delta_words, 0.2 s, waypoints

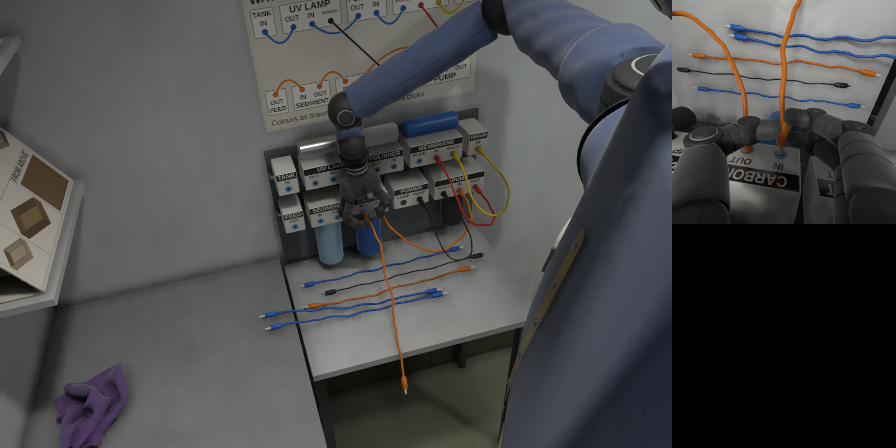R 0 946 1240, 9 99 7, -96 10 -26, 3, tips 0 -14 157, 15 8 161, -15 13 160. Base. Camera 1883, -6 61 79, 100 9 0

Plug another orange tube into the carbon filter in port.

R left 1 down 2 away 4 tipnear 1 ccw 1 close 3t500512493i500488492m500489493
